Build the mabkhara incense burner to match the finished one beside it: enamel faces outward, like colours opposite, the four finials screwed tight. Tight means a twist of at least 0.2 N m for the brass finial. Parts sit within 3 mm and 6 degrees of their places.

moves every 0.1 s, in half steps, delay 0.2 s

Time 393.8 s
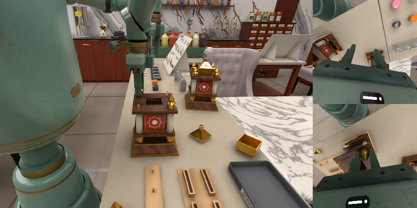C526 R487555381500600500518500598026e499466318 L497536442500600499552501585054e441483488

R498500499500530500500
R498500499500530500497
R500500500500530500497
R500500500500530500497
R500500500500530500497
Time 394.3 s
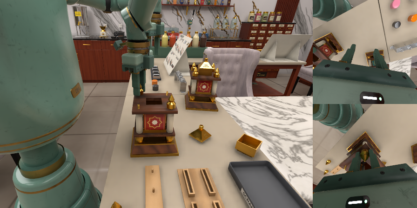C526 R487555381500600500545500589026e499467317 L497536442500600499552501585054e441483488

R500500500500530500497
R500500500500530500497
R500500500500528500500
R500500500500528500497
R500500500500530500497
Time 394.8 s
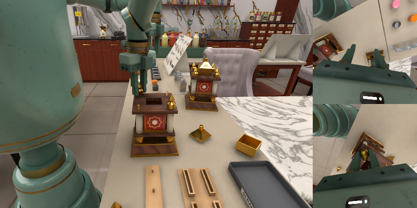C526 R487555381500600500569500573026e499468317 L497536442500600499552501585054e441483488

R500500500500530500497
R500500500500524500500
R500500500500510500497
R500500500500502500500
hold
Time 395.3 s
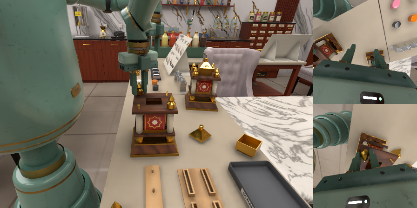C526 R487555381500600500583500556026e500469316 L497536442500600499552501585054e441483488

hold
R500500500500516500500
R500500500500546500500
R500500500500568500500
R500500500500574500497
R500500500500574500497
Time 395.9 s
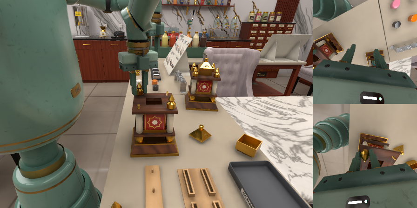C526 R487555381500600500594500535026e500471316 L497536442500600499552501585054e441483488

R500500500501574498497
R500500500501574498497
R501500498500574500500
R501500498500572500500
R499500497500572500500
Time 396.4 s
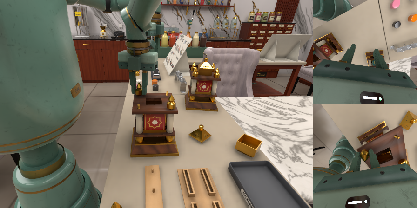C526 R487555381500600500594500465026e500474314 L497536442500600499552501585054e441483488

R498498499500574500500
R498498499500574500500
R498498499500574500500
R498498499500574500497
R498498499500574500500
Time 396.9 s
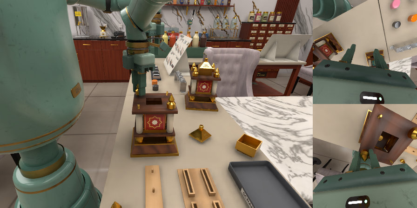C526 R487555381500600500548500412026e501479313 L497536442500600499552501585054e441483488

R498498499500574500500
R498498499500574500497
R498498499500574500500
R498498499500572500500
R498498499500572500500
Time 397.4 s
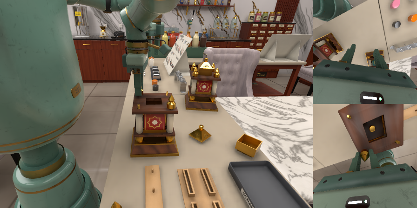C526 R487555380500600500479500402026e500484311 L497536442500600499552501585054e441483488

R498498499500572500500
R498498499500574500500
R500498500500574500500
R500498500502574501500
R500498500502574501500
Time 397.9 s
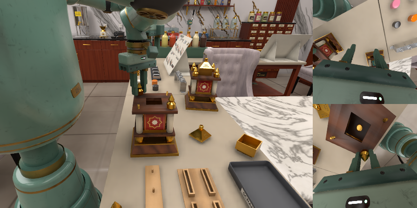C526 R487555380500600499421500439026e500490310 L497536442500600499552501585054e441483488

R499498497500574500500
R499500497500572500500
R498500499500556500500
R498500499500528500500
hold
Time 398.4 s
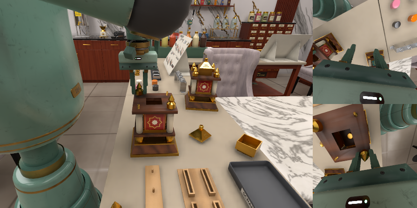C526 R487555381500600500400500504026e499496309 L497536442500600499552501585054e441483488

hold
R498500499500500500514
hold
hold
R500498500
